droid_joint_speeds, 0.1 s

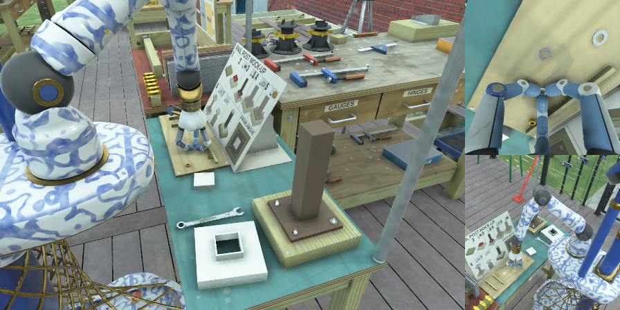R joints -24 53 18 114 -44 20 68, 369 256 769, -1 0 -100, 99 17 -1, 10, tips 0 -13 132, 12 7 132, -12 6 132. Torso joints 578. Base. Camera 224 -611 1349, 25 78 -57, 95 -31 -2

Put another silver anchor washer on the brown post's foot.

[0.07, -0.13, 0.09, 0.06, 0.06, 0.09, -0.06, 1.00, 0.000, 0.000, 0.000, 0.000, 0.000, 0.000, 0.000, 0.000, 0.000, 0.000, 0.000, 0.000, 0.00]
